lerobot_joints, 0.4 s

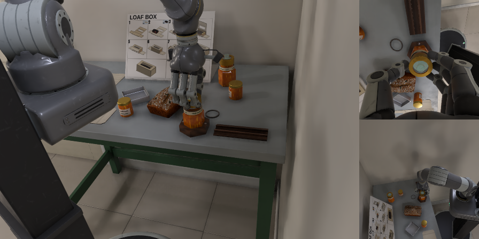R joints -39 44 -58 135 56 47 84, 420 -84 124, 0 0 -100, -98 -20 0, 57, tips 0 -38 176, 30 28 176, 0 43 179, -30 30 177. Torso joints 896. Base. Camera -179 -592 568, 60 58 -56, 63 -76 -11
{"j1.pos": -38.9, "j2.pos": 44.5, "j3.pos": -57.9, "j4.pos": 135.1, "j5.pos": 55.9, "j6.pos": 46.6, "j7.pos": 84.1, "grip.pos": 37, "thumb_x.pos": 0.0, "thumb_y.pos": -37.5, "thumb_z.pos": 175.6, "index_x.pos": 30.3, "index_y.pos": 27.9, "index_z.pos": 175.8, "middle_x.pos": 0.0, "middle_y.pos": 42.9, "middle_z.pos": 178.6, "ring_x.pos": -30.3, "ring_y.pos": 29.7, "ring_z.pos": 176.7, "t1.pos": 896.2, "forward.pos": 0.0, "left.pos": 0.0, "turn_left.pos": 0.0}

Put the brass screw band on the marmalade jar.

{"j1.pos": -32.5, "j2.pos": 38.6, "j3.pos": -49.9, "j4.pos": 135.0, "j5.pos": 50.6, "j6.pos": 38.7, "j7.pos": 52.9, "grip.pos": 52, "thumb_x.pos": 0.0, "thumb_y.pos": -49.9, "thumb_z.pos": 175.6, "index_x.pos": 30.3, "index_y.pos": 46.3, "index_z.pos": 178.0, "middle_x.pos": 0.0, "middle_y.pos": 51.9, "middle_z.pos": 178.5, "ring_x.pos": -30.3, "ring_y.pos": 48.1, "ring_z.pos": 177.2, "t1.pos": 895.7, "forward.pos": 0.0, "left.pos": 0.0, "turn_left.pos": 0.0}
